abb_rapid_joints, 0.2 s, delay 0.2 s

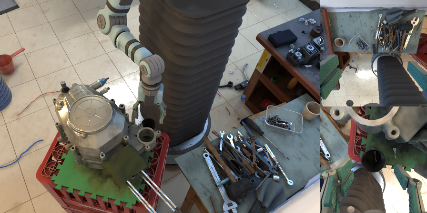R joints -17 21 112 13 -87 44, 256 -319 861, 13 -10 -99, -58 -81 1, 80. L joints 69 0 46 0 -115 0, 552 212 1130, 0 0 -100, 0 -100 0, 120. Torso joints 499. Camera 731 -604 1740, -46 32 -83, 51 86 5
T_ROB_R: MoveAbsJ [-17.2,21.4,112.5,13.4,-87.0,43.6], vmax, fine, tool0;
T_ROB_R: g_MoveTo 79.7;
T_ROB_L: MoveAbsJ [68.7,0.0,46.0,0.0,-114.7,0.0], vmax, fine, tool0;
T_ROB_L: g_MoveTo 120.0;
Set_torso [499.1];

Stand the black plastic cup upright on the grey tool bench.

T_ROB_R: MoveAbsJ [-17.3,15.6,98.5,5.0,-69.7,42.5], vmax, fine, tool0;
T_ROB_L: MoveAbsJ [68.8,0.0,45.8,0.0,-114.6,0.0], vmax, fine, tool0;
